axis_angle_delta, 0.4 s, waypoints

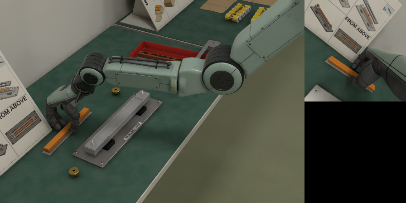R 683 401 875, 0 0 -100, 94 34 0, 29, tips 20 33 148, 30 82 150, 8 81 150, -13 48 79. Camera -263 871 1737, 60 -52 -61, -68 -74 -4

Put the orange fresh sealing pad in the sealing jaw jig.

position: -0.1 0.0 -0.3; gripper: 2.9; thumb: 0.0 -0.1 0.0; index: 0.0 -0.1 0.0; middle: 0.0 0.0 0.0; ring: 0.0 0.0 0.1
